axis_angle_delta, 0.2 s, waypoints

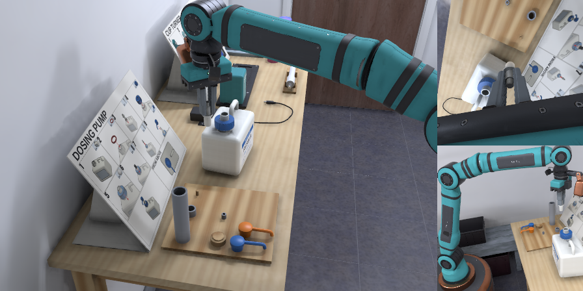R 779 -79 257, 0 0 -100, 57 82 0, 12. Camera 297 756 815, 39 -72 -57, -88 -47 -1

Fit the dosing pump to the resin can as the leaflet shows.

position: 0.4 -4.3 0.4; rotation: -0.91 -0.41 0.09 0.3; gripper: 0.0
